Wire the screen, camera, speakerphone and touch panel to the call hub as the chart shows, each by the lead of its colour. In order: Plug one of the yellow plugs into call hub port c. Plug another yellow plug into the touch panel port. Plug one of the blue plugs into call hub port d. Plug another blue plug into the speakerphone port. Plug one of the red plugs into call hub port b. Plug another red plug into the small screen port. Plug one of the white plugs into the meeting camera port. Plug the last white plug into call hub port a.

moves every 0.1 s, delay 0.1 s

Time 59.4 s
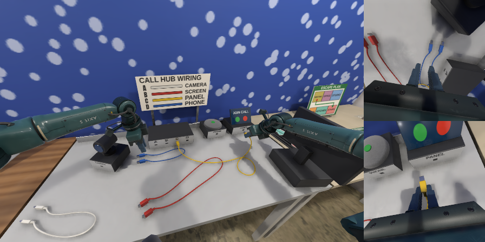C532 R599613387484583554597504523013e621550287 L459600350511599508478495597021e405543288

R514514523 L481532506
R510511518 L487525505
R507507513 L492516503
R504504506 L497508502
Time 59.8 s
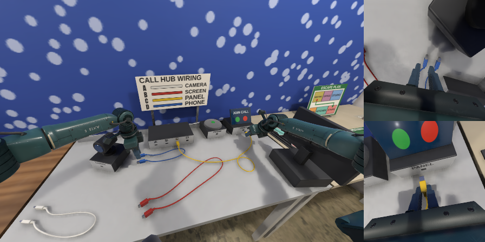C532 R605619397486583554598502522013e615555295 L451613352509600503472499596021e405548288

L499503500
R500500500
hold
hold
R500500502
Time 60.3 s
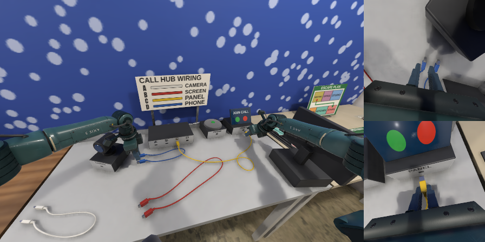C532 R606620399487583554598501522013e613556296 L450615352508600504472499596021e405550288

R500501503
R500502504
R499502504
R499500504
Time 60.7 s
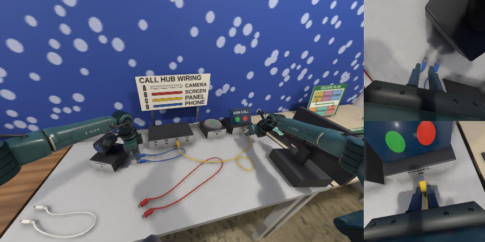C532 R606621400487583554598501522013e612556297 L450615352508600504472499596021e405549288

R500499504
R500499503
R500500502
R500500502
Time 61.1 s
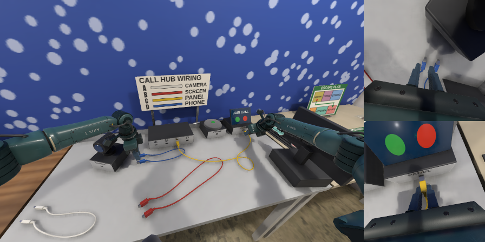C532 R606621401487583554598502522013e611557299 L450615352508600504472499596021e405549288

R500500502
R500501502
R500501503
R499500503
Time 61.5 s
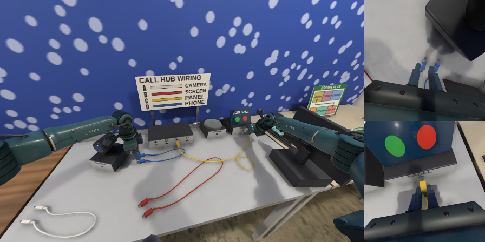C532 R606621402487583554598502522013e610557300 L450615352508600504472499596021e405549288

hold
R500501503
R500501503
R500501504
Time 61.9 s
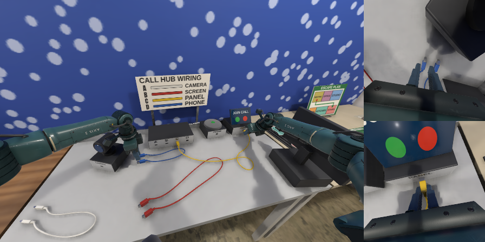C532 R606621403486583554598502522013e609557300 L450615352509600504472499596021e405549288

R500501504
R500501504
R501501504
R501501504
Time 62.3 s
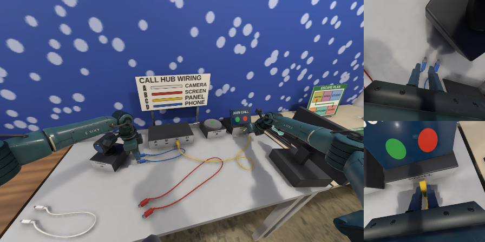C532 R606621404486583554598502522013e608557301 L450615352509600504472499596021e405549288

R500501505
R500501506
R500501506
R500501506
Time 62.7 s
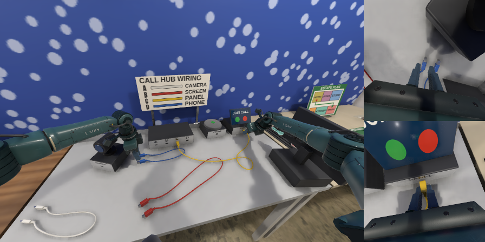C532 R606621405486583554597502522013e607558302 L450615352509600504472499596021e405550288

R500500507
hold
hold
hold
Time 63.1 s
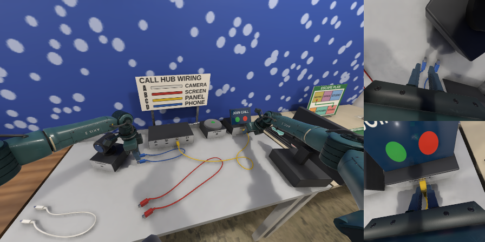C532 R605621405486583554598502522013e606558303 L450615352509600504472499596021e405550288

R501500503
R501500502
R501500501
R501500500
R501500499
R501500498
